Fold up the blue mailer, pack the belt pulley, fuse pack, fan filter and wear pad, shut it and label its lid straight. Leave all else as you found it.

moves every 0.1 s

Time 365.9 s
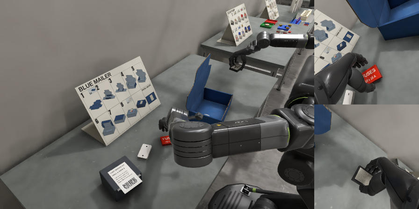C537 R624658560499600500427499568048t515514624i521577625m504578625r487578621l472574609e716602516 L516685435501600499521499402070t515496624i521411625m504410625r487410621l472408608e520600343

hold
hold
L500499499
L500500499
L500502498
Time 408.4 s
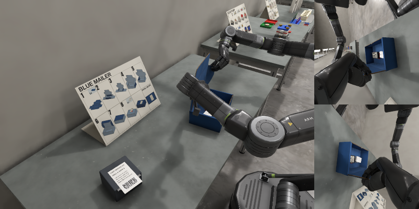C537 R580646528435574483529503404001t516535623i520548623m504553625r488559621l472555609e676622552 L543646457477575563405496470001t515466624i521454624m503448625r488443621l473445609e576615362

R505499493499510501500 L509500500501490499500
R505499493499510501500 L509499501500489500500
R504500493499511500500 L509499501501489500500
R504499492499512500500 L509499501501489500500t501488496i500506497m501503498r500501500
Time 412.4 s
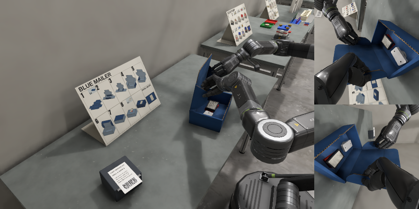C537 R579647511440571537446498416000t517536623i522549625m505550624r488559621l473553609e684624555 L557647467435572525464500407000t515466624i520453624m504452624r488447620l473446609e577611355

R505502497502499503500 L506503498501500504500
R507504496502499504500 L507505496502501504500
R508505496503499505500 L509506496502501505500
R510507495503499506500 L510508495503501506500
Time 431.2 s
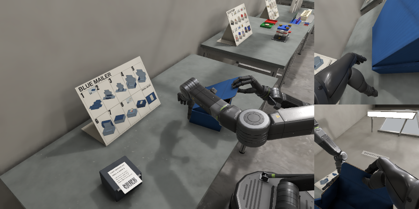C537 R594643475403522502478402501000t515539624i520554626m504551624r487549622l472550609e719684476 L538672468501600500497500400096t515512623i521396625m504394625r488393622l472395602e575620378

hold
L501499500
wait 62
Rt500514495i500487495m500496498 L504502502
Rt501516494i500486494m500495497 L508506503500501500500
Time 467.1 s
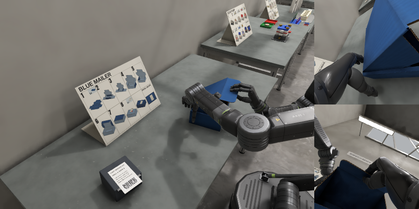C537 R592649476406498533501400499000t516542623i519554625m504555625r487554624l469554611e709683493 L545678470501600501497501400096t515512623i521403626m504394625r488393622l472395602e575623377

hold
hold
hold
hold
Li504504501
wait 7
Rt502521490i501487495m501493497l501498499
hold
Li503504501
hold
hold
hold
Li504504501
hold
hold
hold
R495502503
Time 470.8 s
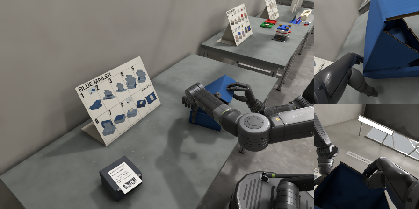C537 R588649478406497534503400499000t516541623i521554626m505556626r487555624l471551609e705683493 L545678470501600501497501400096t515512623i521402626m504394625r488393622l472395602e575623377

Rl500499500 Li505503501
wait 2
Li505503500
hold
Li505502500
Li505501501
hold
Li504503501
Rt504523489r501491496l500499500
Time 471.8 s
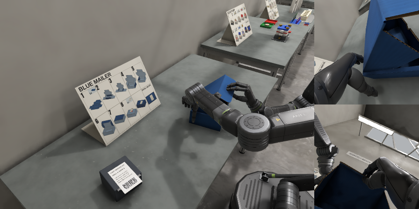C537 R588649478406497534503400498000t516541623i521554626m504556626r486555624l470551610e705683493 L545678469501600501497501400096t515512623i521402626m504394625r488393622l472395602e575623377

hold
hold
hold
hold
R495504502498499498500
hold
Rt504524489l499500500
R496505502
hold
hold
hold
hold
Li504503501
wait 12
Li504503501
hold
hold
Li504503501
hold
Li504502500
hold
hold
hold
Li504502501
Li504503501
hold
hold
hold
Rr503490496
Li504503501
hold
Rr501492496 Li504504501
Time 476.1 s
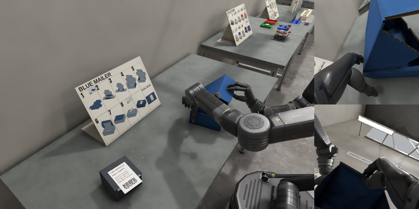C537 R588649478406497534503400499000t516541623i521555626m504556626r487555624l470551610e705683494 L545678470501600501497501400096t515512623i521403626m504394625r488393622l472395602e575623377

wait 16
Rm499493498r501493497 Li504504501
hold
hold
R495506502
R495507503
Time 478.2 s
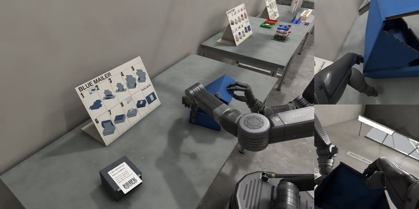C537 R588649478406497534503400499000t516541623i521555626m503556626r487556624l470551610e705683494 L545678470501600501497501400096t515512623i521403626m504394625r488393622l472395602e575623377

R494508503
R493510503
R492511503t502519492m502490496l503498499
R492512503
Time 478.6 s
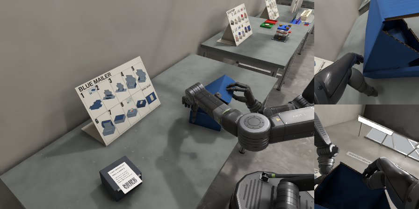C537 R588649478406496534504400498001t516541623i522555626m503558626r487556624l470551610e704683494 L545678469501600501497501400096t515512623i520403626m504394625r488393622l472395602e575623377

R499500501500500500500 L499500501500500500500
hold
hold
Rm500493497r501494497
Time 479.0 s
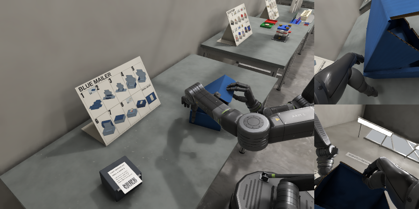C537 R588649478406494534505400497000t516540623i521554626m504555626r487555623l471551610e704683494 L544678470501600501498501400096t515512623i523404627m504394625r488393622l472395602e575623377

R498502501 Li501502501
Li500502500
Li500502500
Rt502520491r501495498 Li500502500
Li500501500
Li499500500
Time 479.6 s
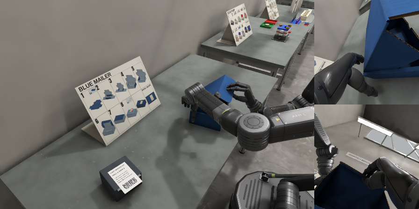C537 R588649478406494534505400497000t516540623i521554626m504555626r487555623l471551610e704683494 L544678470501600501498501400096t515512623i522404626m504394625r488393622l472395602e575623377

Li500502501
Li500501500
hold
Li501501500
Li501500500
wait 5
Li501501501
hold
Li501502501
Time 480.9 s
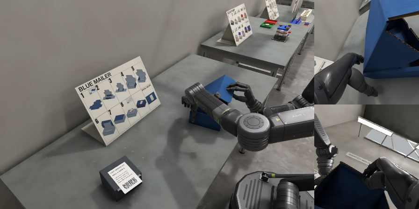C537 R588649478406495534505400497000t516541623i521554626m504555626r487555623l471551610e704683494 L544678470501600501497501400096t515512623i520403627m504394625r488393622l472395602e575623377

hold
Li501502500
Li501501500
Rt502521491r500496498
Li502499500
hold
hold
Li501500500
hold
Li501500500
hold
hold
Li501500500
hold
hold
hold
hold
hold
hold
hold
hold
Rr501497499l500499499
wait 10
Li501501500
hold
hold
hold
Li500501501
Rt502522490r500497499l502498500
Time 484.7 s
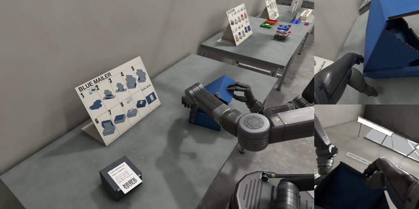C537 R588649478406495534505400497000t516541623i521554626m504555626r487555623l471551609e704683494 L544678470501600501497501400096t515512623i521402626m504394625r488393622l472395602e575623377

Li501501500
Li501502500
Li501501500
Li501499500
hold
Li502500500
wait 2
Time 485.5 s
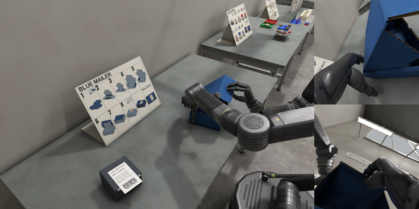C537 R588649478406495534505400497000t516541623i521554626m504555626r487555623l471550610e704683494 L544678470501600501497501400096t515512623i521402626m504394625r488393622l472395602e575623377

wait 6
Li501501500
hold
Rt508489501i500499500m500499500r500499500l499500500
Rt507483502i500499500m500499500r500499500 Li501501501
Rt506477504i500499500r500500499 Li501502501
Rt505475503i500500499m500500499r500501500 Li501501500
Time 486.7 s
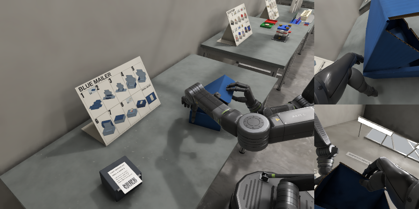C537 R588649478406495534505400498014t523526625i522555626m504556626r487555623l470550610e704683494 L544678470501600501497501400096t515512623i521402626m504394625r488393622l472395602e575623377

Rt505475500i500499500
Rt505476498m500499500r500499500 Li501500500
Rt505477496i500499500m500499500r500499500 Li501500500
Rt506482495
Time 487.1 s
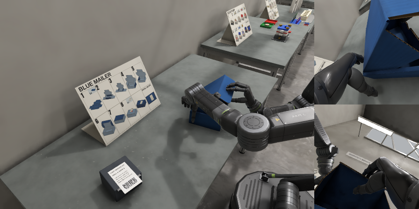C537 R588649478406495534504400498041t528500626i522556627m504556626r487556623l470550610e704683494 L544678470501600501497501400096t515512623i521403626m504394625r488393622l472395602e575623377

Rt507485494
Rt508490496
Rt504494497 Li501501501
Rt504498499
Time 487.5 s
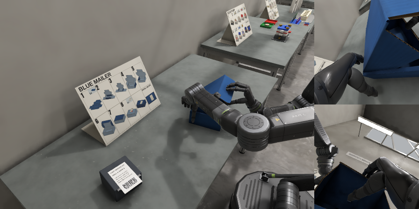C537 R588649478406495534504400498059t537481620i522556626m504556626r487556623l470550610e704683494 L544678470501600501497501400096t515512623i521403626m504394625r488393622l472395602e575623377

Rt512499497 Li501501500
Rt515500497
Rr501500500 Li501501500
Rt507501498r500501500
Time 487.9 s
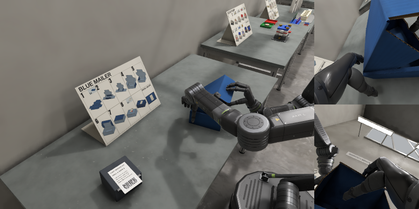C537 R588649478406495534504400498060t551481616i522556626m504556626r487556623l470550610e704683494 L544678470501600501497501400096t515512623i521403626m504394625r488393622l472395602e575623377

Rt503500499r500501500
Rr500499500
hold
Ri500498499
hold
hold
hold
Li501500500
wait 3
Ri500498499
hold
Rr499500500
Ri499497499
Li501501500
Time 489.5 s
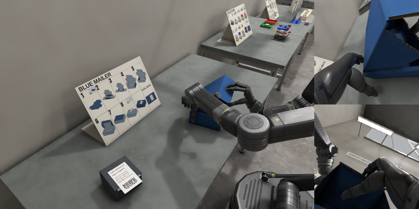C537 R588649478406495534504400498060t554481615i521555625m504556626r486556624l470550610e704683494 L544678470501600501497501400096t515512623i521403626m504394625r488393622l472395602e575623377

Rr501500500
hold
Li501501501
Rr500499500 Li501502501
Li501501500
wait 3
Li501501501
hold
Li501501500
hold
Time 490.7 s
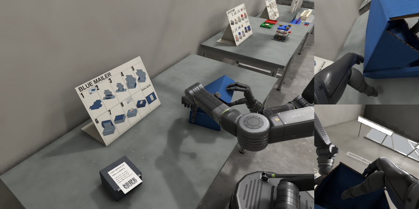C537 R588649478406495534504400498060t554481615i521555625m504556626r487556624l470550610e704683494 L544678470501600501497501400096t515512623i521403626m504394625r488393622l472395602e575623377

Li501500500
Li501500500
hold
Li501501500
hold
hold
Li501501501
hold
Li501501500
hold
Li501501500
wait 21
Li502500500
hold
hold
Li501501500
hold
hold
Rr500500499 Li501501501
Li501502501
Li501501500
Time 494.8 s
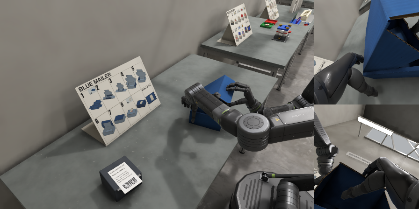C537 R588649478406495534504400498059t554481615i521555625m504556626r487556623l470550610e704683494 L544678470501600501497501400096t515512623i521402626m504394625r488393622l472395602e575623377

Rr500499500
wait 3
Li500501500
hold
hold
Li501501501
hold
Li501502501
hold
hold
Li501502500
Li501501500
hold
hold
Li502501500
hold
hold
Li501502501
hold
hold
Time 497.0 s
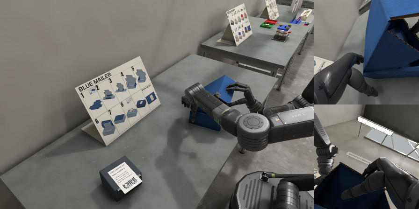C537 R588649478406495534504400498059t554481615i521555625m504556626r487556623l470550610e704683494 L544678470501600501497501400096t515512623i521404627m504394625r488393622l472395602e575623377

Li501501500
hold
Li501500500
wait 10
Rm500499500
hold
Li502500500
hold
hold
hold
Li501501500
R499501501499499498500
R498502501497499495500
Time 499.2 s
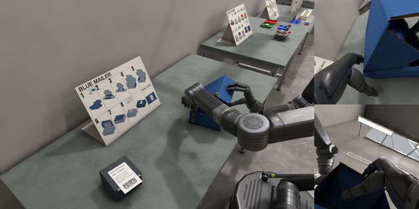C537 R588649478406496534504400498059t554481615i521555625m504556626r487556623l470550610e705683494 L544678470501600501497501400096t515512623i521403626m504394625r488393622l472395602e575623377

R497503501496499493500 Li501502501
R497504501497499492500
R497506501497499492500m500498499r500501500 Li501502501
R497507501497500492500i500499500m500496499 Li501502500
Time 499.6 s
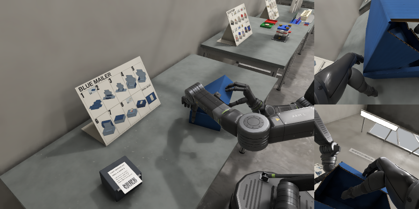C537 R587651478406506533494400502060t554481615i521554625m504558627r487556623l470550610e707684490 L544678470501600501497501400096t515512623i521403627m504394625r488393622l472395602e575623377

R497507502497500492500r500499500 Li501501500
R498507501497500491500i500501500m501495498r500499500e506501489
R499507501497499491500i500501500m501498499e506501490
R499507500497499492500e505500491 Li502500500
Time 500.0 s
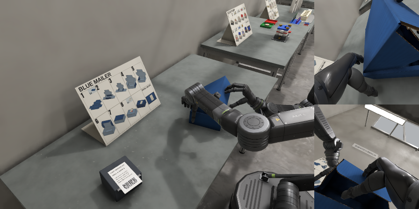C537 R587653478407518533484402506060t554481615i521554625m504557626r487555623l470550610e710684485 L544678470501600501498501400096t515512623i520404626m504394625r488393622l472395602e575623377

R499507500497499493500e503500492 Li502500500
R498507500497499494500e502500494
R498507501498499495500m500497500e502500497
R499507500498499495500m500498500e501500499
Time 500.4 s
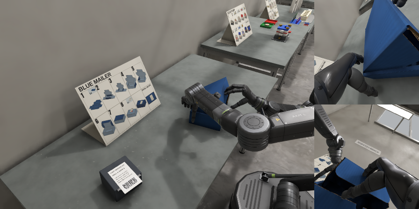C537 R588655478409525532476403509061t554481615i521555625m504559626r487555623l470550610e712684482 L544678469501600501498501400096t515512623i520403626m504394625r488393622l472395602e575623377

R499507500498500496500e500500501
R499508500498500497500e500500503
R499508501499500497500e499500505
R499508501e500500506 Li503501501
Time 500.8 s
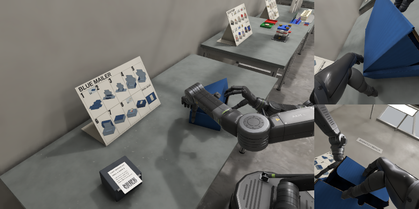C537 R588658478410530532472405510060t554481615i521555625m504558626r487555623l470550610e712684483 L544678469501600501498501400096t515512623i520403626m504394625r488393622l472395602e575623377

Re499500504
Li503501500
hold
Rm500499500 Li502501500
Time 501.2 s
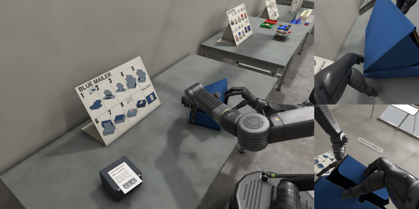C537 R588659478410531532471405511060t554481615i521555625m504557626r487555623l470550610e712684484 L544678470501600501498501400096t515512623i521404626m504394625r488393622l472395602e575623377

hold
hold
Rm500499500
hold
Rm500499500
Li501500500
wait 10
Li501501500
hold
hold
Li501501501
Li502500500
hold
hold
Li502501501
Li502500500
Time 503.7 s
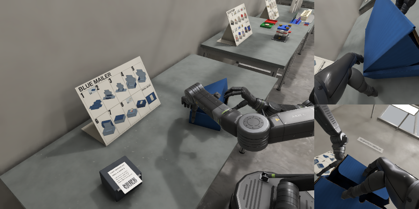C537 R588659478410531532471405511059t554481615i521555625m504555625r487555623l470550610e712684484 L544678470501600501498501400096t515512623i521403626m504394625r488393622l472395602e575623377

hold
hold
hold
Li501502501
hold
hold
Li501501500
Rm500500501 Li502500500
hold
hold
Li502500500
hold
Li501500500
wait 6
Li502500500
hold
hold
hold
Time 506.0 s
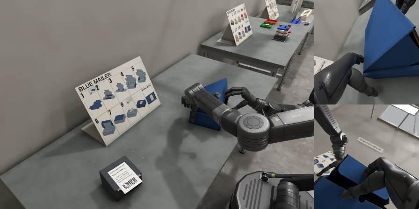C537 R588659478410531532471405511059t554481615i521555625m504555625r487555623l470550610e712684484 L544678470501600501498501400096t515512623i521403626m504394625r488393622l472395602e575623377

hold
Li502501500
hold
Li501501501
Li501500500
Li501501501
Li501501500
hold
Li502501500
hold
Li502499500
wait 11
Li501500500
hold
hold
Li502499500
R500501501
R500502501
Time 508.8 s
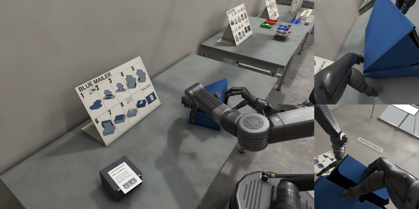C537 R588659478410531532471405511059t554481615i521555625m504555625r487555623l470550610e712684484 L544678470501600501497501400096t515512623i521401626m504394625r488393622l472395602e575623377

R501504501
R502505501
R502506500
R502506500
